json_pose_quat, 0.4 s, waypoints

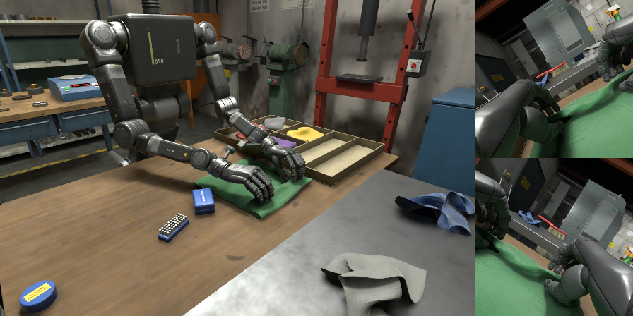R 617 -64 827, 62 22 -75, 75 8 65, 16, tips 15 32 124, 21 63 125, 4 63 125, -13 62 121, -28 63 109. L 616 69 827, 63 -22 -75, -75 8 -65, 15, tips 15 -33 124, 21 -63 125, 4 -63 125, -12 -62 122, -27 -64 109. Base. Camera 1051 -616 1272, -64 64 -42, 71 70 -2
{"right": {"position": [0.617, -0.064, 0.827], "rotation": [0.177, 0.604, 0.714, 0.306], "gripper": 0.016, "thumb": [0.015, 0.032, 0.124], "index": [0.021, 0.063, 0.125], "middle": [0.004, 0.063, 0.125], "ring": [-0.013, 0.062, 0.121], "little": [-0.028, 0.063, 0.109]}, "left": {"position": [0.616, 0.069, 0.827], "rotation": [0.178, -0.605, 0.713, -0.307], "gripper": 0.015, "thumb": [0.015, -0.033, 0.124], "index": [0.021, -0.063, 0.125], "middle": [0.004, -0.063, 0.125], "ring": [-0.012, -0.062, 0.122], "little": [-0.027, -0.064, 0.109]}, "base": [0.000, 0.000, 0.000]}

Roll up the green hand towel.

{"right": {"position": [0.610, -0.066, 0.837], "rotation": [0.153, 0.615, 0.719, 0.287], "gripper": 0.031, "thumb": [0.015, 0.024, 0.124], "index": [0.021, 0.068, 0.125], "middle": [0.004, 0.068, 0.125], "ring": [-0.013, 0.068, 0.121], "little": [-0.028, 0.070, 0.109]}, "left": {"position": [0.609, 0.071, 0.837], "rotation": [0.154, -0.615, 0.719, -0.285], "gripper": 0.033, "thumb": [0.015, -0.022, 0.125], "index": [0.021, -0.067, 0.125], "middle": [0.004, -0.067, 0.125], "ring": [-0.012, -0.067, 0.122], "little": [-0.027, -0.069, 0.109]}}
